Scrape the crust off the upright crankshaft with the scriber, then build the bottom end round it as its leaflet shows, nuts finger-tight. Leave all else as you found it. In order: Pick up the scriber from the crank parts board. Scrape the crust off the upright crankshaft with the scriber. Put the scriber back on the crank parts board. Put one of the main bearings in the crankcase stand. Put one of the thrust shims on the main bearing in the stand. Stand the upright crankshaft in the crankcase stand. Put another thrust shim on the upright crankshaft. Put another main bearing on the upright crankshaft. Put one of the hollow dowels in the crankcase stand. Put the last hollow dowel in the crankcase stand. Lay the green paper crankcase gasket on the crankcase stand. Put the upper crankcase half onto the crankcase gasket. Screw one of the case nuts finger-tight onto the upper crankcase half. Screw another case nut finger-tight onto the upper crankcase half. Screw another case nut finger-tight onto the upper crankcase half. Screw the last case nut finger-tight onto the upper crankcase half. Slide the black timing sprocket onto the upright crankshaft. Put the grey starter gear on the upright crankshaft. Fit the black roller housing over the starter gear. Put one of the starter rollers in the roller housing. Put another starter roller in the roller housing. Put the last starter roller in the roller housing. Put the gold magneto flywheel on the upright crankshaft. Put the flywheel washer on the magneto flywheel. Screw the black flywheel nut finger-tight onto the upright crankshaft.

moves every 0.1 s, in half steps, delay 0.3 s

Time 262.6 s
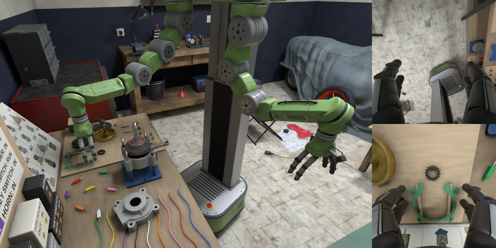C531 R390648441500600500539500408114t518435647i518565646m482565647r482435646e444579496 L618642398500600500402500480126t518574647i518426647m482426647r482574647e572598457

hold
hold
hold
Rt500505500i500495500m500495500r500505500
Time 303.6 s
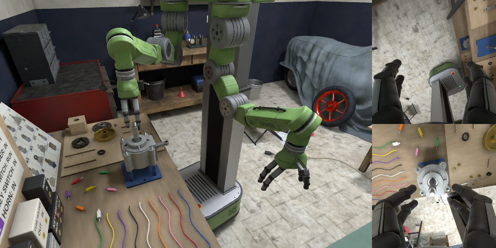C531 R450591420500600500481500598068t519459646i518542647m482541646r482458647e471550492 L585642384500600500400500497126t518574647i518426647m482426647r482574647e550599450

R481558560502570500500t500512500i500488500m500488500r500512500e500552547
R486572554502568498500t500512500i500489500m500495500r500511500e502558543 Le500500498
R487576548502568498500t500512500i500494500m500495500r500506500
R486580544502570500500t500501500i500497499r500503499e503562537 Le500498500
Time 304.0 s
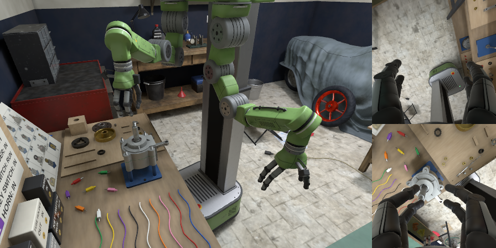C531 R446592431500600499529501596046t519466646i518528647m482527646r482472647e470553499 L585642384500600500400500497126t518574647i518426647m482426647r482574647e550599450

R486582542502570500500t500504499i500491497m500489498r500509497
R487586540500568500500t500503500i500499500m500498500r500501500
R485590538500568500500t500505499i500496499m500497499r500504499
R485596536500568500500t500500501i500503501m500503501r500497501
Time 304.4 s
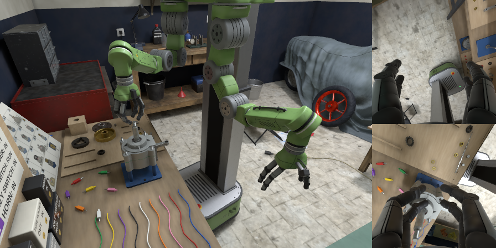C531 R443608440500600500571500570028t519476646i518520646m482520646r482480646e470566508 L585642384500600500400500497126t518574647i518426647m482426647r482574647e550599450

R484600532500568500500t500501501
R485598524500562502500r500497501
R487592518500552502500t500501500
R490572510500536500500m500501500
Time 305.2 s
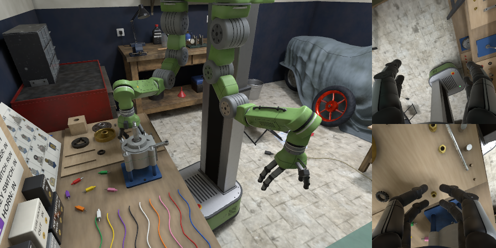C531 R437645450501600501600499495022t519481647i518519646m482519647r482481646e471593518 L585642384500600500400500497126t518574647i518426647m482426647r482574647e550599450

R502498502500500500500
R502500502
R502512500500504500500e500496498
R502524498500506500500
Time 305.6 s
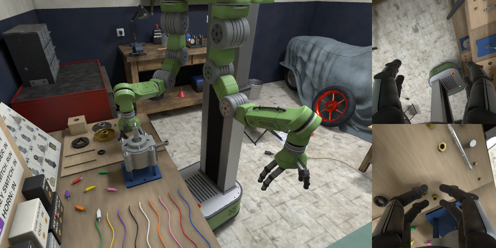C531 R437648450500600500600500492022t519481647i518519646m482519646r482481646e471595519 L585642384500600500400500497126t518574647i518426647m482426647r482574647e550599450

R502526498
R502520500
R502510502
hold
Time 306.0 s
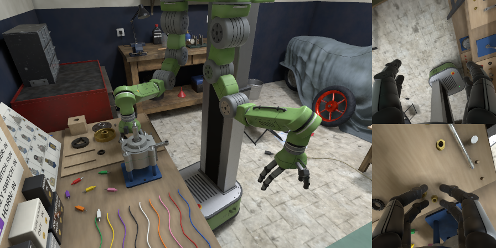C531 R437651450500600501599500489022t519481647i518519646m482519647r482481646e471594519 L585642384500600500400500497126t518574647i518426647m482426647r482574647e550598450

hold
Rt500503500i500498500m500497500r500502500
Rt500505500i500496500m500495500r500505500
Rt500505500
Rt500505500i500496500m500495500r500505500
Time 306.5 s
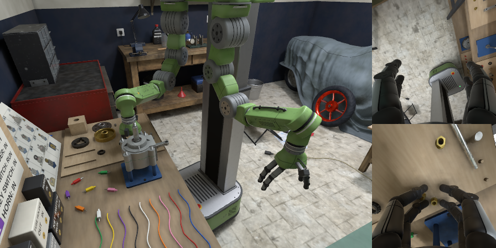C531 R438653450500600500599500489022t519481647i518519646m482519646r482481646e472595519 L585642384500600500400500497126t518574647i518426647m482426647r482574647e550598450

Rt500505500i500496500m500495500r500505500
Rt500505500i500496500m500495500r500505500
Rt500505500i500496500m500500499r500500499
Rt500505500i500496500m500500499r500500499
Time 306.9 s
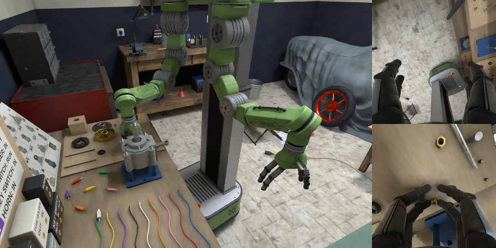C531 R437653450500600500599500489011t519488647i518514646m482514647r482486647e472595519 L585642384500600500400500497126t518574647i518426647m482426647r482574647e550598450

Rt500504500i500496500
Ri500496500
Ri500495500
Rt500502499i500498499m500498499r500502499
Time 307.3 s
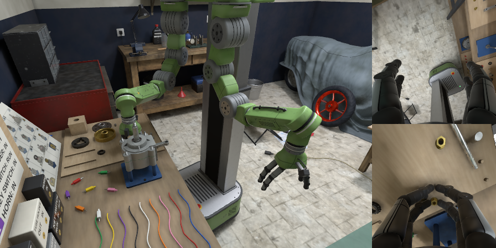C531 R438653450500600500599500489000t519494647i518510646m482514647r482486647e472595519 L585642384500600500400500497126t518574647i518426647m482426647r482574647e550598450

Rt500506497i500493496m500492497r500508497
Rt500510495i500487493m500486494r500514494
Rt500512494i500484492m500484493r500516493
R500490502
R502478502
R502466502
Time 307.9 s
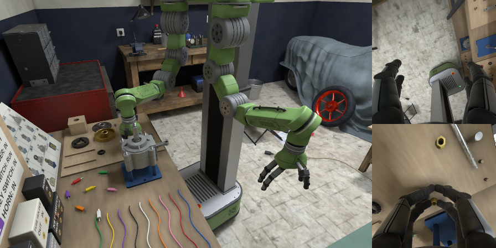C531 R437653450500600500599500489000t519496646i518507646m482512646r482488646e472595519 L585642384500600500400500497126t518574647i518426647m482426647r482574647e550598450

R502464502
R500474502
R500490502
hold
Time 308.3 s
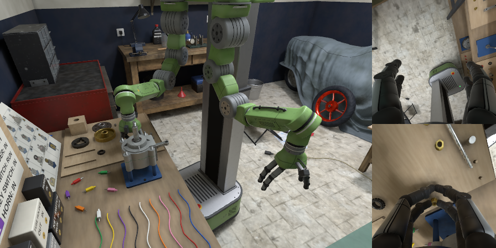C531 R438648450500600500599500489000t519497646i518507646m482512646r482488646e472594519 L585642384500600500400500497126t518574647i518426647m482426647r482574647e550598450

R500498502
R500494502500498500500
R498476500500482500500
R496458497500464500500
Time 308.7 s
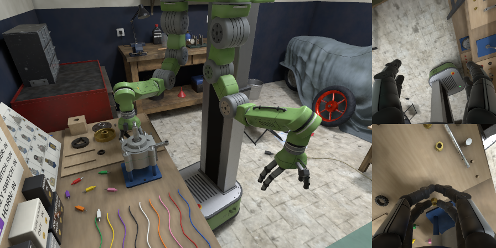C531 R437646450500600500599500489000t519497646i518507646m482512646r482488646e471593518 L585642384500600500400500497126t518574647i518426647m482426647r482574647e550598450

R499444492498450500500
R506440489500442500500
R513440486500438500500
R517444485500436500500
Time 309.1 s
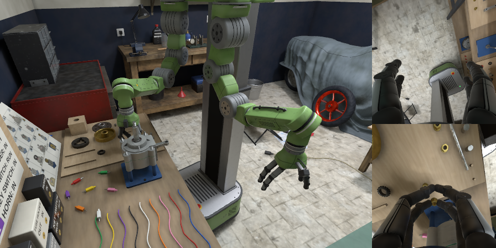C531 R437640449500600500600500506000t519497646i518507646m482512646r482488646e471591518 L585642384500600500400500497126t518574647i518426647m482426647r482574647e550598450

R519448485500436500500
R521452484500436500500
R523454484500436500500
R524454482500436498500
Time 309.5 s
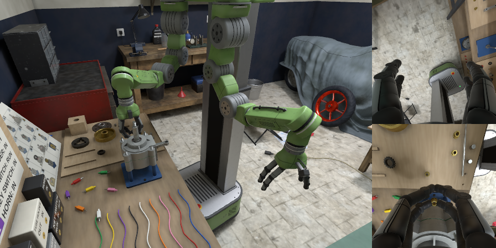C531 R440627445500600500584500554000t519497646i518507646m482512646r482488646e471582514 L585642384500600500400500497126t518574647i518426647m482426647r482574647e550598450

R526454480500436498500
R528454479500436500500
R533460476500436500500
R533466474498440500500
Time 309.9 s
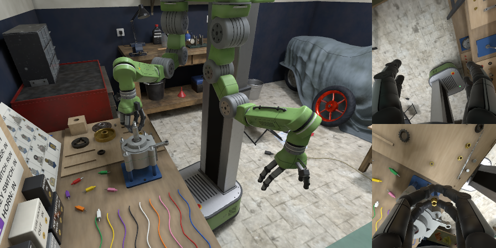C531 R444619441500600500556500583000t519497646i518507646m482512646r482488646e472576512 L585642384500600500400500497126t518574647i518426647m482426647r482574647e550598450

R524492480498452500500
R512514488498468500500
R505520497500484500500
R502506500
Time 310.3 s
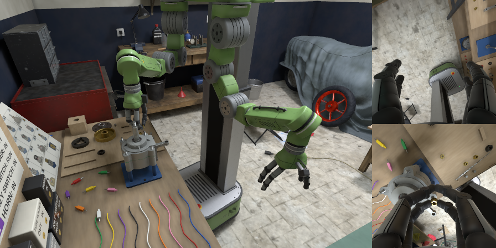C531 R451612436500600500515500599000t519497646i518507646m482512646r482488646e473568508 L585642384500600500400500497126t518574647i518426647m482426647r482574647e550598450

hold
R502498502
hold
hold
R500502502
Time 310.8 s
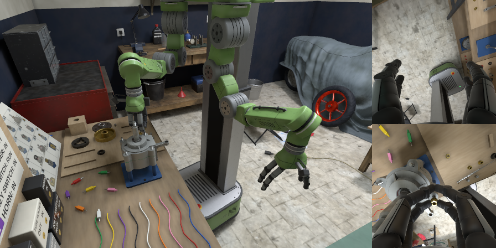C531 R452615435500600500504500600000t519497646i518507646m482512646r482488646e474569507 L585642384500600500400500497126t518574647i518426647m482426647r482574647e550598450

R500510502
R502516502
R502520502
R502518502
R500510502
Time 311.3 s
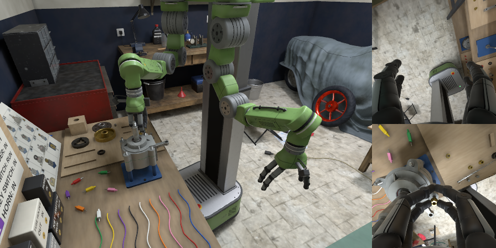C531 R452616434500600500504500600000t519497646i518507646m482512646r482488646e474570507 L585642384500600500400500497126t518574647i518426647m482426647r482574647e550598450

hold
hold
R499502504500504500500t500508496i500488494m500487495r500511496
R499502504500512500500t500502498i500494497m500491497r500507498
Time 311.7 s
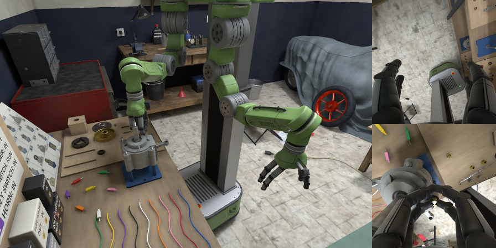C531 R452619434500600500504500600000t519498646i518506645m482511645r482490645e474572507 L585642384500600500400500497126t518574647i518426647m482426647r482574647e550598450

R500504510500548500500t500496500i500501500m500496500r500502501
R503504515500584500500t500493501i500504502m500498501r500500502
R507504520502606500500
R511504518502610500500i500502501m500497500
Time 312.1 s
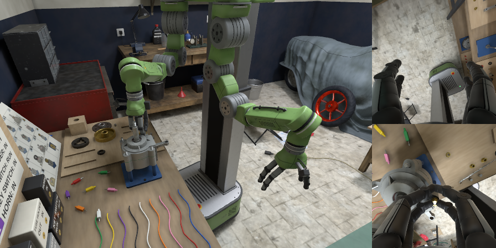C531 R452619434500600500511500599000t519496646i518506645m482512646r482491645e474572507 L585642384500600500400500497126t518574647i518426647m482426647r482574647e550598450

R514502515502608500500
R514502511500608500500m500496499
R515500507500608500500e506510501
R517500505500608500500r500502499e508498501
